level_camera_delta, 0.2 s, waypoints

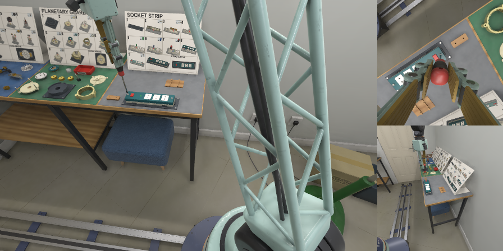R -296 368 656, 0 100 0, -66 0 75, 31. Base. Camera 590, 0 77 64, 100 0 0

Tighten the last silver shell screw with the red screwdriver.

R501500500500459500491 B500500500
